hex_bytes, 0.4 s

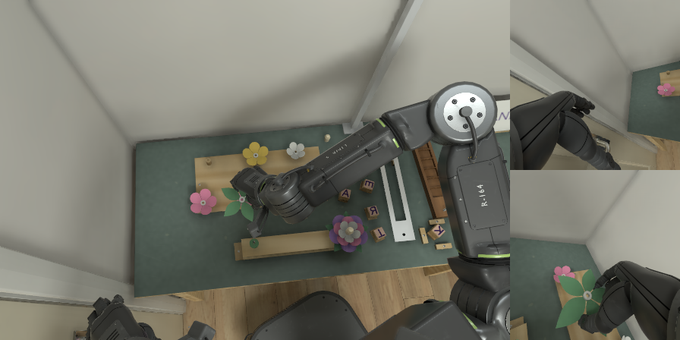R -23 804 255, -5 100 -4, -67 -1 74, 27, tips 12 12 104, 13 66 105, 5 37 58, -8 34 52, -18 34 47. L -170 591 -5, 0 100 0, 77 0 -63, 81, tips 13 10 103, 18 -89 104, 3 -90 105, -11 -90 102, -24 -88 86. Base. Camera 979, 0 93 37, 100 0 0

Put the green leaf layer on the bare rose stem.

85352E8537ED8377EED8C8008008008008008008008008008008008008008008008048027FF800800800000800800800800800800800800800800800800800800800800800800
